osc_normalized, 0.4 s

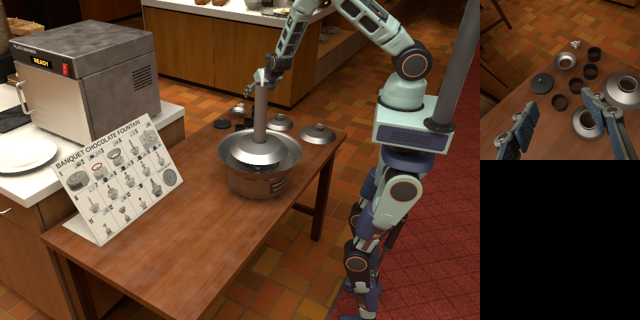R 600 -217 243, 48 -51 -71, -72 -69 0, 68. Base. Camera 151 1313 923, 27 -80 -54, -95 -33 1

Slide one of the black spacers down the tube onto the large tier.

[0.127, -0.075, -0.267, -0.004, -0.004, 0.205, 0.01, 0.000, 0.000, 0.000]
